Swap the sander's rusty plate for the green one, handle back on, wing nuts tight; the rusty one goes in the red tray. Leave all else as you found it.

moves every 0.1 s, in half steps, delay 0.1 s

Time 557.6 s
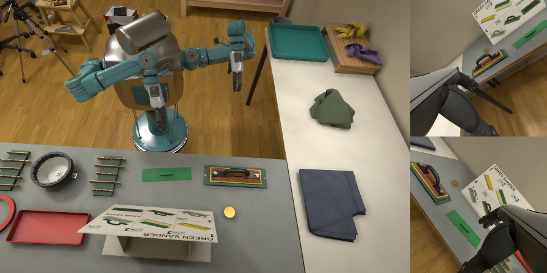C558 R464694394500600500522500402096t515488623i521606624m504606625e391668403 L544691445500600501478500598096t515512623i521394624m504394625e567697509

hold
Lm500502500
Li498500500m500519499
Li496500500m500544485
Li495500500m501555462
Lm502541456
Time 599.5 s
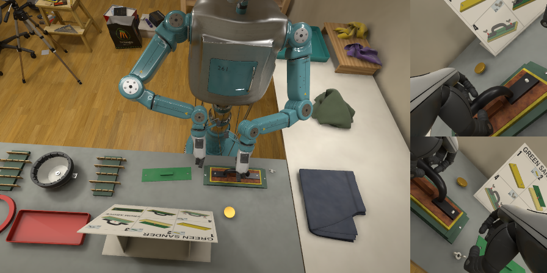C558 R507734362499600500497500400017t517525606i517570608m506544574e439668404 L550734346501600501504499600018t516477606i517432608m506456573e615693407

hold
Li500505500
Li500505500
Li501505500
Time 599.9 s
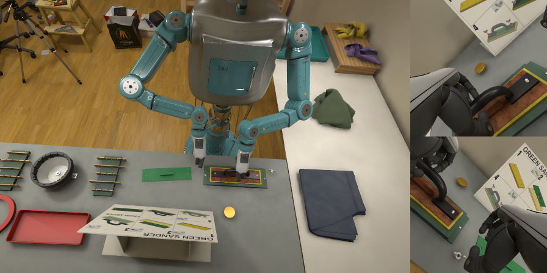C558 R507734362499600500497500400017t517525606i517570608m506544574e439668404 L550734346501600501504499600016t516478606i518437608m507456573e615693407

Li501505500
Li500501500
Lt500496499i500504498m499500500
Lt501489497i502508494m500500497
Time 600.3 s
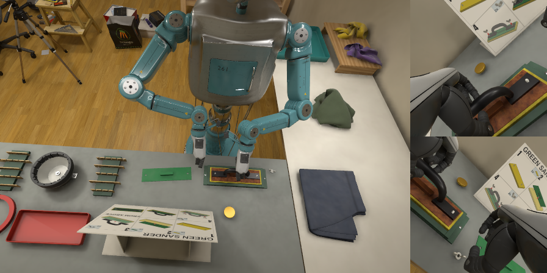C558 R507734362499600500497500400017t517525606i517570608m506544574e439668404 L550734345501600501504499600014t516477606i518440608m506456573e615693407

Lt502484495i503514491
Lt502485495i503513492m500500497
Lt501484494i502516492m500500497
Li503517491m500500497
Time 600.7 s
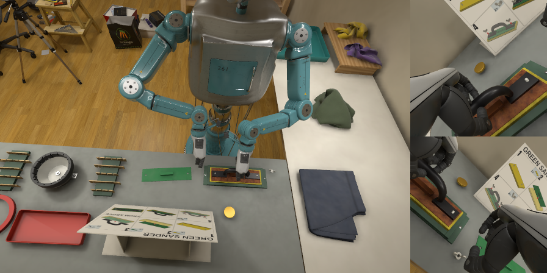C558 R507734362499600500497500400017t517525606i517570608m506544574e439668404 L550734346501600501504499600007t517470606i519441608m506456569e615693407

Lm500500497
Lm500500497
hold
Lm500500497
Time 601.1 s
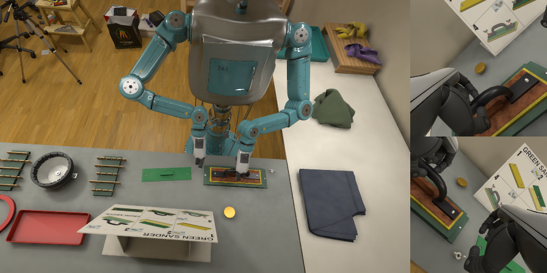C558 R507734362499600500497500400017t517525606i517570608m506544574e439668404 L550734346501600501504499600006t517470607i518440608m506456565e615693407

L500498500
L500490498
L500478498m500499499
L500468500
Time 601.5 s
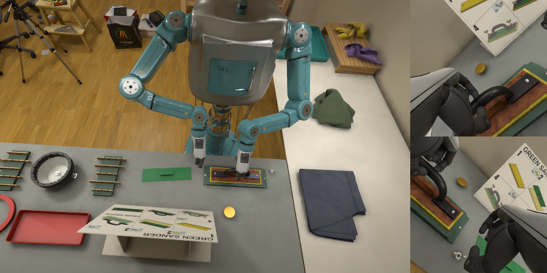C558 R507734362499600500497500400017t517525606i517570608m506544574e439668404 L550732345501600501504499600006t517470607i518440609m506456563e615692406

L502468502
L500472502
L500484500
hold
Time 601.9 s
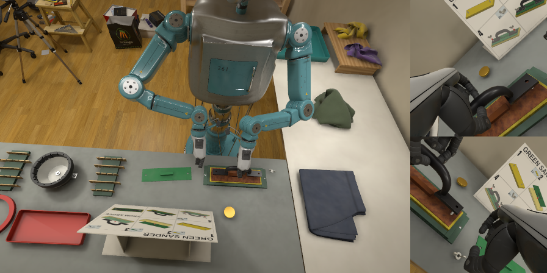C558 R507734362499600500497500400017t517525606i517570608m506544574e439668404 L550727346501600501504499600007t517470607i518440609m506455563e615691405

hold
L529474512e532490502
L562452526e564484508
L588456536e587484524
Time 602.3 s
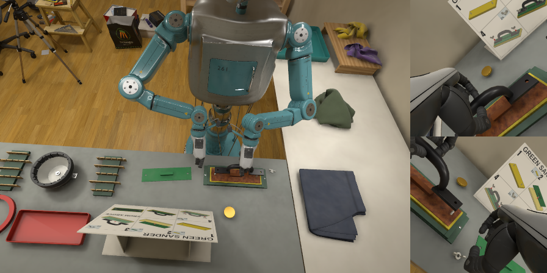C558 R507734362499600500497500400017t517525606i517570608m506544574e439668404 L556721348501600500504500600007t517470607i518440609m506455563e622689406

R508500499 L600472541e596486538
R539498484 L606482541e601480549
R574496473 L608486541e603470557
R594496466 L610488539e602458563
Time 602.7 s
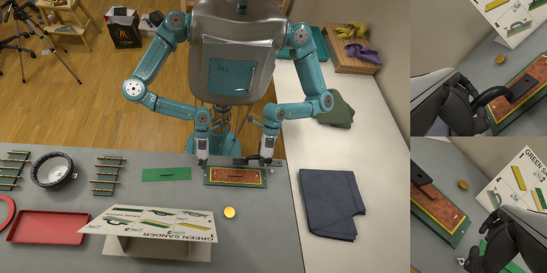C558 R515734359499600500497500400017t517525606i517570608m506544574e446669400 L578717357501600500504500600007t517470607i518440609m506455563e643685416

R599498464 L610486535e600444567
R596498466 L606486537e596430572
R592500466 L600486539e587418574
R590506466 L582488533
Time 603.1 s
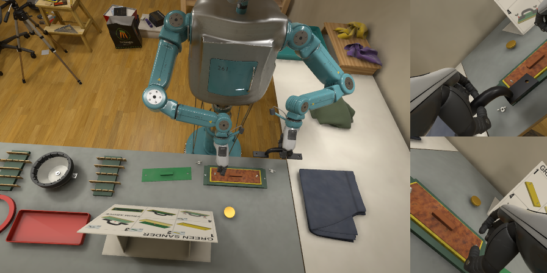C558 R538734350499600500497500400017t517525606i517570608m506544574e467671393 L603713366501600500504500600007t517470607i518440609m506455563e663671431

R584512469e591504490 L561490524
R558524478e566506498 L531494512
R529532488e538512504
R508524497e516510505 L500500500
